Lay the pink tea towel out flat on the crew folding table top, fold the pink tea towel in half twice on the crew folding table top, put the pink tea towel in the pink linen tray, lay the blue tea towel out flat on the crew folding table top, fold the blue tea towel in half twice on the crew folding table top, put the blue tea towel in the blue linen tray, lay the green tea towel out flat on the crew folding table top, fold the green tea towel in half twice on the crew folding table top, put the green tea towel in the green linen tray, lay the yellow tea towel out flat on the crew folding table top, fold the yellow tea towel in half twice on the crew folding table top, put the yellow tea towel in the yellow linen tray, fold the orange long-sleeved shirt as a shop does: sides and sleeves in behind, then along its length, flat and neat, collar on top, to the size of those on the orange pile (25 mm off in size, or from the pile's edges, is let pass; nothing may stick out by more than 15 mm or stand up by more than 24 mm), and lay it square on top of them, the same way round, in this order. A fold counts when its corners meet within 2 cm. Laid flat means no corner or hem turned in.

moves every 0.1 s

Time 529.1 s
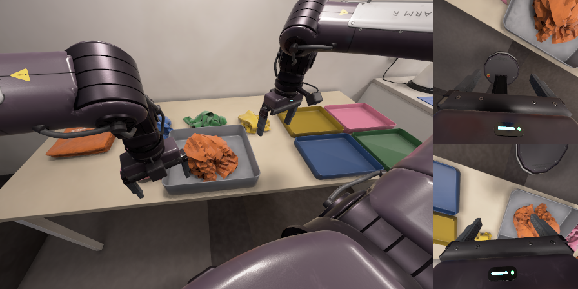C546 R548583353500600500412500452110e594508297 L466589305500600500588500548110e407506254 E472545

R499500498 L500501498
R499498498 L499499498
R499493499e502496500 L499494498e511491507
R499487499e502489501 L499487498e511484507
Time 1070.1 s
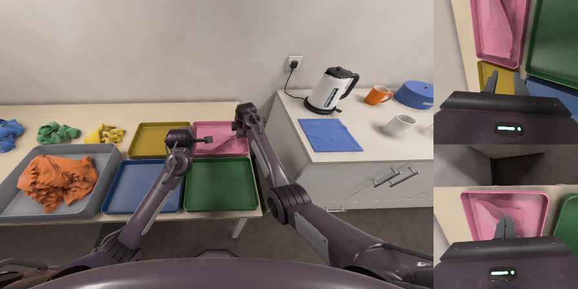C550 R528647394499595531508531405002e549604288 L471632364501581559499559419033e436621257 E500550

R492472500505502500500 L487496488
R492472500505501501500 L488495488
R492472500505501501500 L488495488500500500504
R492472500505502500500 L488495488
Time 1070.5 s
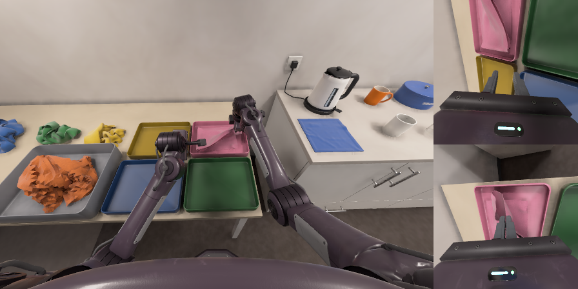C550 R524635394500593538506538408002e549604288 L466630359501581559499559419033e433622252 E500550

R492472500505502500500 L487496487500500500505
R492471501505501501500 L487496487
R492473501504501501500 L488496488
R495483501 L493497493
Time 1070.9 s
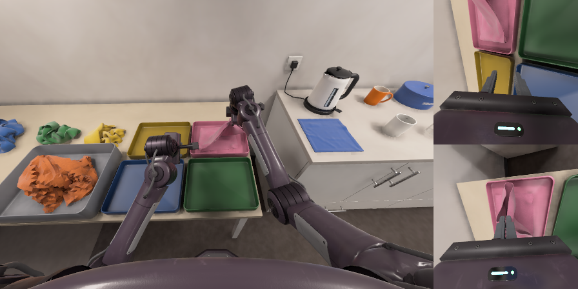C550 R521624395500590544504544410002e549603289 L461629354501581559499559419038e432623246 E500550

R498494500501501500500
Re505497504
hold
Re505495506
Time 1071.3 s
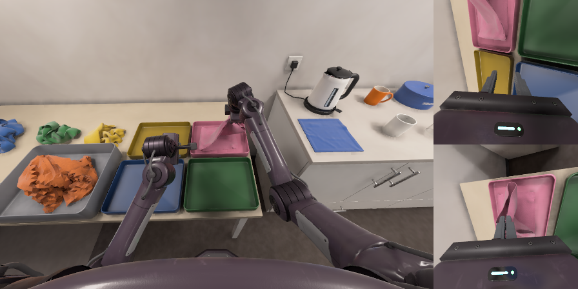C550 R520622395501589545503545411002e550602290 L460628353501581559499559419038e432623246 E500550

Re505493507 L501499498
Re505492508
Re505491509
Re505490510
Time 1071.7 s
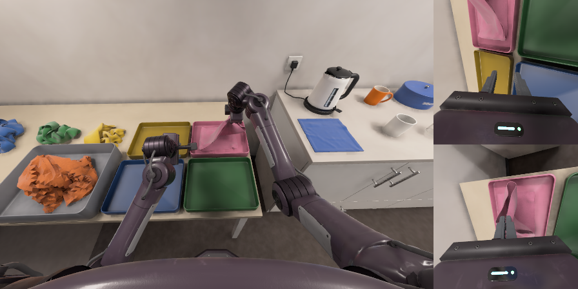C550 R520622395501589545503545411002e553599293 L460628353501581559499559419038e432623246 E500550

Re506488510
Re507487511
Re508486511
Re508485512
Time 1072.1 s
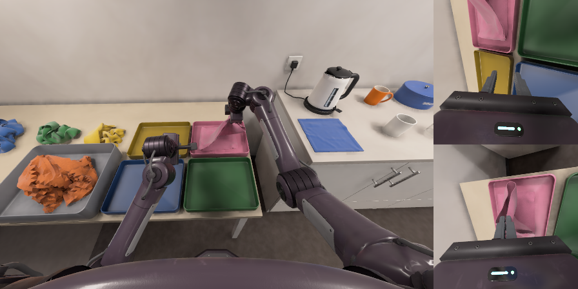C550 R520622395501589545503545411002e555595297 L460628353501581559499559419038e432623246 E500550

Re509483512
Re511482512
Re512480512
Re512479512
